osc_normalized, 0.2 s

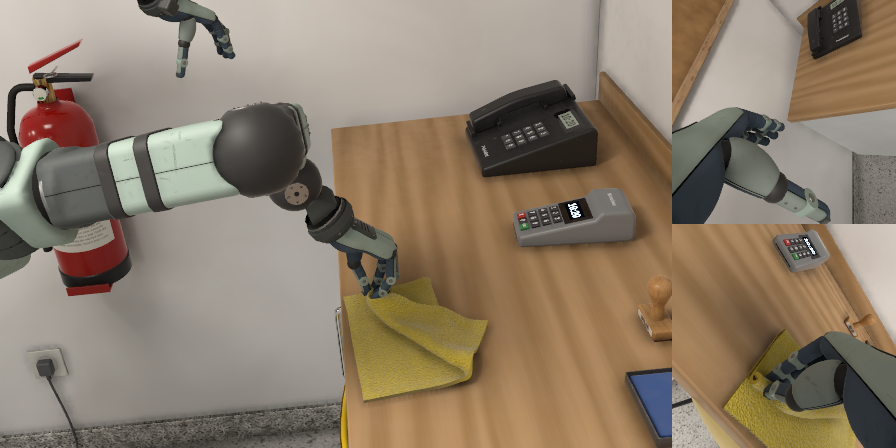R 461 -369 30, -4 3 -100, 76 -65 -6, 0, tips 12 31 105, 18 43 106, 3 45 106, -11 40 102. L 534 24 267, 0 0 -100, -100 0 0, 81, tips 13 10 103, 18 -89 104, 3 -89 105, -11 -90 102. Camera -231 -1049 686, 59 63 -49, 68 -72 -10

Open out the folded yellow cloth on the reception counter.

[0.000, 0.000, 0.000, 0.000, 0.000, 0.000, 0.68, -0.020, -0.189, 0.074, 0.007, 0.134, 0.038, -0.003, 0.088, 0.019, -0.003, 0.053, -0.001, 0.000, 0.000, 0.000, 0.000, 0.000, 0.000, -1.00, 0.000, 0.000, 0.000, 0.000, 0.000, 0.000, 0.000, 0.000, 0.000, 0.000, 0.000, 0.000]
